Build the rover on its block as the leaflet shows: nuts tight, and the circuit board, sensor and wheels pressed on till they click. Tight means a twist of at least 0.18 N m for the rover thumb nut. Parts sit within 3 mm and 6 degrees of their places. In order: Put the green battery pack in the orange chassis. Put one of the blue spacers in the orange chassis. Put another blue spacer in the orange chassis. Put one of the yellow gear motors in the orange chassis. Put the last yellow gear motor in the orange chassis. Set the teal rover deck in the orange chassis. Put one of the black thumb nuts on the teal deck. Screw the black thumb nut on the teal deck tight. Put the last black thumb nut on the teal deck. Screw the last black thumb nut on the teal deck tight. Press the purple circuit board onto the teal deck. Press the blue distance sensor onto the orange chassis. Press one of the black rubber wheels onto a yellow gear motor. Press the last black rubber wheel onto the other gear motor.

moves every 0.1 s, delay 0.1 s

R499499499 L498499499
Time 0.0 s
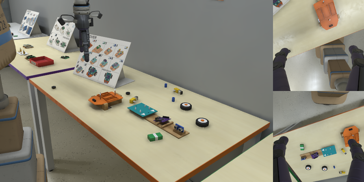C523 R452569502500600499469500595126t500426646i500574647e436482451 L440574581499600500530500405126t500575646i500426647e393491605

R499501499 L498501499
R499505499e505515501 L499505500e502509499
R498512500e508526500 L499511500e502517499
R498518500e508533500 L499518500e503524500
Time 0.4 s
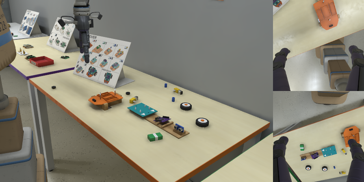C523 R452571502500600499469500595126t500426646i500574647e437484451 L440576581499600500530500405126t500575646i500426647e394493605

R499522499e508534501 L499522499e503526500
R499526499e508536501 L498526499e504528500
R499524499e506534502 L498524499e503527500
R498522500e505531502 L498522500e503526500
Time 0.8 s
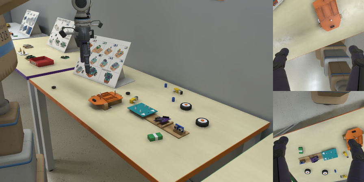C523 R453582502500600499469500595126t500426646i500574647e441498450 L440587581499600500530500405126t500575646i500426647e394503606

R498519500e504527502 L498519500e502523499
R498519499e503526502 L499518500e503523499
R499520499e503527502 L499519499e503524499
R499520499e503525502 L499520499e503524499
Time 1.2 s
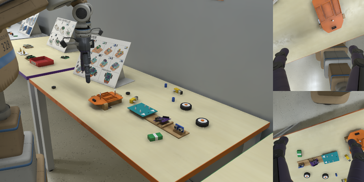C523 R452591502500600499469500595126t500426646i500574647e443510450 L440596581499600500530500405126t500575646i500426647e395513606

R499520499e502523502 L498520499e503523500
R498517500e501520502 L498518500e502522500
R498518500e501521502 L498518500e502523499
R498520500e501523502 L499520500e503525500
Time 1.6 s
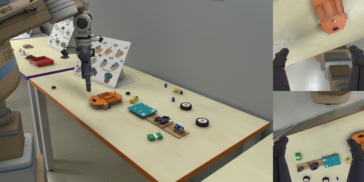C523 R452599502500600499469500595126t500426646i500574647e443520450 L440604581499600500530500405126t500575646i500426647e395523607

R499521499e502523501 L499521499e503526500
R499518499e501520501 L499518499e503524500
R499513499e500518501 L498513499e502521499
R499507500 L498507500e502515499
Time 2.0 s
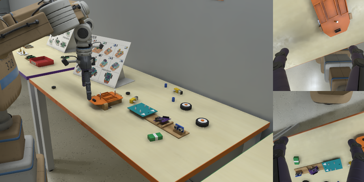C523 R452608502500600499469501595126t500426646i500574647e444529450 L440613581499600500530500405126t500575646i500426647e396533608

Le501505499
hold
hold
hold
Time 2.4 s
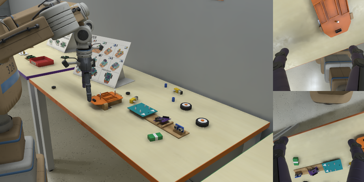C523 R452609502500600499469500595126t500426646i500574647e444531450 L440614581499600500530500405126t500575646i500426647e396536608

R499499499
R499501493500501500500t500504501i500497501 L495500500500495500500t500497501i500504502
R499507481500502500500t500514504i500479505e500497483 L489503500499486499500t500487504i500520505e495499508
R499513467500504500500t500508500i500491500e498492470 L481507501498475499500t500495500i500504500e489495515
R498517455500506500500t500505500i500496501e495490461 L474510502497466499500i500499498e484492519
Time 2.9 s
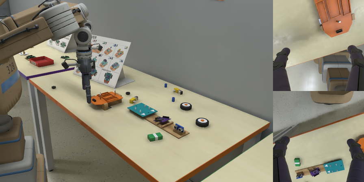C523 R453611499500600499471501596120t500431648i500568649e444531446 L438615582500600499539500408121t500570648i500432649e395536610

R498520447500507500500t500509501i500486502e496498454 L469512502496460500500t500495498i500503497e482494521
R498521444500507500500t500503499i500497498e498509451 L468513502496458501500i500502500e483498520
R499522444500506500500t500506498i500498497e497516451 L469513503496458501500t500490502i500515502e484505522
R499522445500506500500t500505497i500500496e494519453 L469513503495458502500t500495499i500506499e484511523
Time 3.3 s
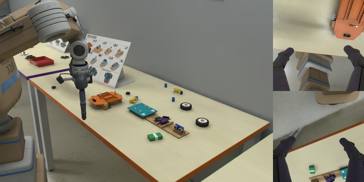C523 R452619478500600500480500598095t500442649i500554650e442530427 L426620582502600495581496442108t500562647i500438648e387533619

R499521445499507500500t500508499i500494498e490520453 L469513504495458502500t500493499i500507498
R499521443499507500500t500508499i500490499e485520453 L469512504495458503500t500495499i500504498
R499521444499507500500t500508500i500488500 L471511503495461503500t500494499i500503499
R499521446500507500500t500507500i500488500 L475510502496465503500t500500499i500504500
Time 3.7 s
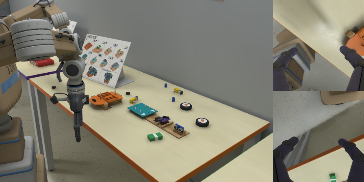C523 R452629454500600500489500599084t500449646i500550646e437538406 L413626583504599490600496500090t500554646i500447647e379538629

R499521448499506500500t500506500i500489500 L479509502497471502500t500499500i500504500
R499518455499505500500t500506500i500495500 L485506502498480502500t500498500
R500513465499505500500t500506500i500495500 L491503502498488501500t500498500i500504500
R500509475 L496501501t500490500i500515499
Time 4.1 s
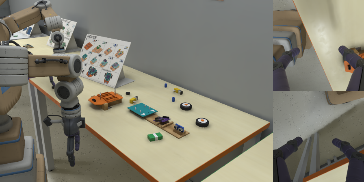C523 R452638432499600500498500600063t500458646i500538646e427548389 L404630583506599488591499541083t500551646i500451647e374542634

R499504485499502499500t500505500 Lt500498500i500499500
R499501494i500494499 Li500496500
R499499499t500512498i500482496
Rt500504500i500495500
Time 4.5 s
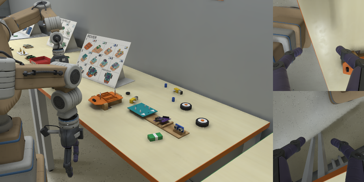C523 R453641425500600500502500600053t500464646i500534646e423552384 L404631583507599487589500545075t500547646i500455647e373543635

Rt500498500i500506501
Rt500495501i500510502
hold
R499497501 L498498500
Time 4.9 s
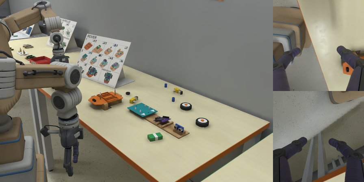C523 R452641425500600499502501600048t500466646i500532646e423552384 L404631583507599487589500545079t500548646i500453646e373543635

L497498501
R498497501
hold
hold
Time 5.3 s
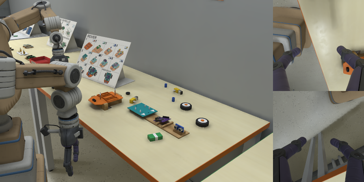C523 R453641425500600499502501600051t500466646i500534646e423552385 L403630583507599487589500545079t500548646i500453646e373543635

hold
B504500503
L499499500 B510499510
B518499518
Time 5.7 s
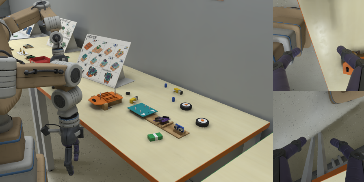C523 R454641426500600500501500600051t500466646i500534646e424552385 L404630584507599487589500546079t500548646i500453646e373543636

B526499525
B532499532
B538499538
B541499541
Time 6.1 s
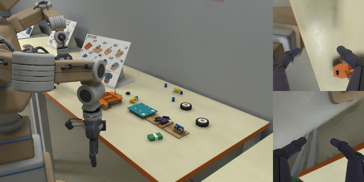C523 R471641438500600499493501600051t500466646i500534646e442552394 L409630591508599488585500553079t500548646i500453646e374543640

B545498544
B546498545
B545499545
B544499543
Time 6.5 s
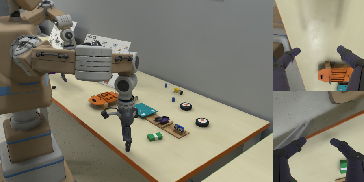C523 R498641460500600499480501598051t500466646i500534646e473552411 L415630604509599489577500564079t500548646i500453646e374543647

B541499540
B536499536
B531499530
B523499522
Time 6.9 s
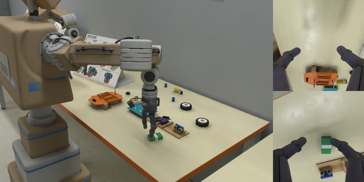C523 R518641482500600499469501595051t500466646i500534646e500552432 L420630616510599490570500572079t500548646i500453646e374543654

B516499515
B507499508
hold
hold
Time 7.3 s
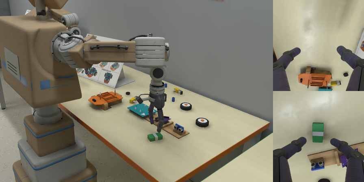C523 R524641489500600499466501594051t500466646i500534646e510552441 L421630619511599490567500575079t500548646i500453646e373543657

hold
hold
R500509500
R500519500
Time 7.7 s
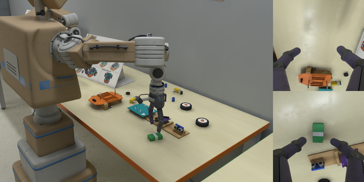C523 R524641489500600499466501594051t500466646i500534646e510552441 L421630619511599490567500574079t500548646i500453646e373543657

R501520500
R500516500e503510503
R499514500
R499513499t500506500i500494500
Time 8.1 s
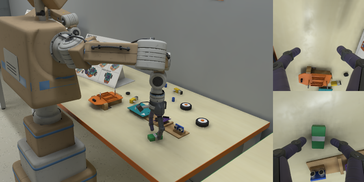C523 R524650489500600499466501594051t500466646i500534646e512555443 L420630619511599490567500574079t500548646i500453646e373543657

R500506500t500512500i500488500
R499501500t500512500i500488500
Rt500511500i500488500
Rt500504499i500494499
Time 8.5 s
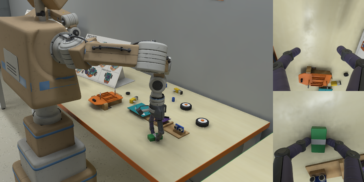C523 R524653489500600499466501594029t500477646i500523647e512557443 L420630619511599490567500574079t500548646i500453646e373543657

Rt500509497i500487495
Rt500514494i500479491
Rt500515494i500479491
R498496500t500516494i500478491
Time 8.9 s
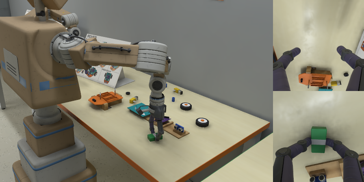C523 R524653489500600499466501594025t500479646i500521646e512557443 L420630619511599490567500574079t500548646i500453646e373543657

R496487503
R493477509500499500500
R484479523500497500500
R474488538500496500500
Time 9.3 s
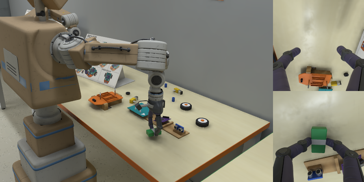C523 R522647492500600500465500594025t500479646i500521646e512555443 L420630619511599490567500574079t500548646i500453646e373543657

R468493547500495501500
R466494550500494501500
R465493550500494500500
R464492550501495500500
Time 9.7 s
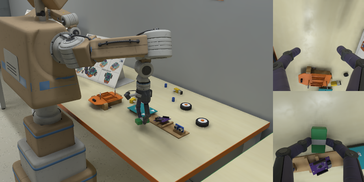C523 R509645512500600499458501591025t500479646i500521646e518551462 L421630619511599490567500574079t500548646i500453646e373543657

R464492551501495501500
R465493551501495501500
R466493551500494500500e489494562
R466493551501494500500e482493560
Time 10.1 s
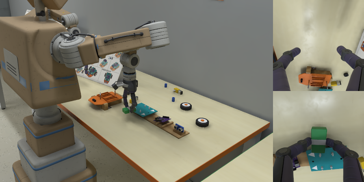C523 R494642534500600499451501587025t500479646i500521646e519549489 L420630619511599490567500574079t500548646i500453646e373543657

R466494552501494500500
R467494551501495500500
R467493551501495500500
R467493549501494500500
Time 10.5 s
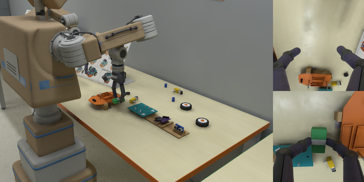C523 R480640556500600499444501583025t500479646i500521646e510547514 L420630620511599490567500574079t500548646i500453646e373543657

R469494544501495500500
R474495538501496500500e468497531
R483501525501497500500
R491507513
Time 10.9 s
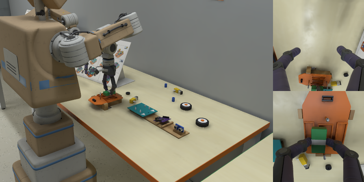C523 R468638575500600499438501579025t500479646i500521646e495546531 L420630620511599490567500574079t500548646i500453646e373543657

R496506505
hold
hold
hold
hold
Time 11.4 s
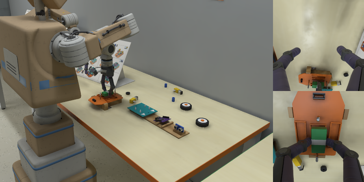C523 R466641577500600499438500578025t500479646i500521646e492548535 L420630620511599490567500574079t500548646i500453646e373543657

hold
R501499498
hold
R501499498
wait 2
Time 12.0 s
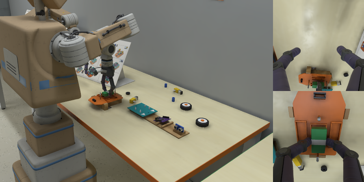C523 R467641577500600500438500578025t500479646i500521646e492548534 L420630620511599490567500574079t500548646i500453646e373543657

R500499498
R499501498
R499503497
R499504497
R500505498
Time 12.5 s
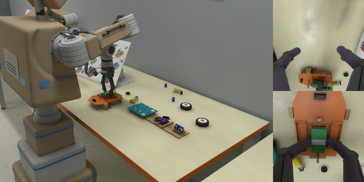C523 R467642577500600500438500578025t500479646i500521646e492549534 L420630620511599490567500574079t500548646i500453646e373543657

R500505499
R499504499
hold
R500499499
